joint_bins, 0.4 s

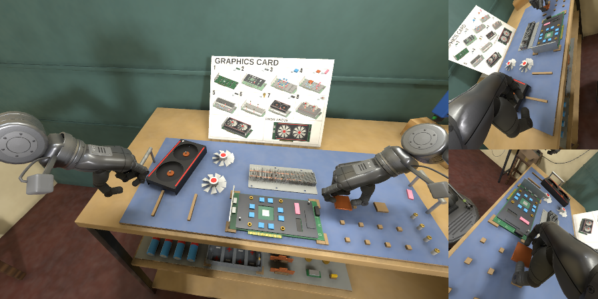R joints 101 55 -106 87 129 -63 -69, 487 -237 43, -6 -1 -100, 1 100 -1, 22, tips 17 21 107, 17 71 108, 6 45 63, -11 43 56, -22 42 51. L joints 73 84 -60 123 99 -60 -14, 406 287 122, 0 0 -100, -64 77 0, 10, tips 17 -29 107, 18 -65 108, 7 -43 74, -10 -40 66, -22 -39 60. Torso joints 205. Base. Camera 146 13 516, 73 12 -68, 14 -99 -2

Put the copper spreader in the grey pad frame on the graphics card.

139 97 115 159 114 168 181 18 128 128 128 128 128 128 128 128 128 128 128 128 128 128 128 129 128 129 128 129 127 128 26 128 128 128 128 128 128 128 128 128 128 128 128 128 128 128 127 128 128 128
